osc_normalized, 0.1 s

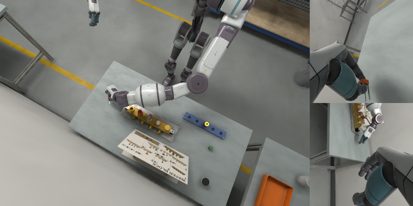R 417 -595 268, 40 -29 -87, 58 82 -1, 48, tips 22 24 153, 30 92 155, 6 92 154. L 763 -223 56, 38 -29 -88, 50 86 -7, 0, tips 19 -41 152, 25 -66 155, 9 -56 79. Camera 925 260 1219, -26 -15 -95, -56 83 2

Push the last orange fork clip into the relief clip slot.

[0.000, 0.000, 0.000, 0.000, 0.000, 0.000, 0.20, 0.000, 0.000, 0.000, 0.000, 0.000, 0.000, 0.000, 0.000, 0.000, -0.072, 0.040, 0.002, -0.002, 0.000, -0.170, 1.00, 0.000, 0.000, 0.000, 0.000, 0.000, 0.000, 0.000, 0.000, 0.000]
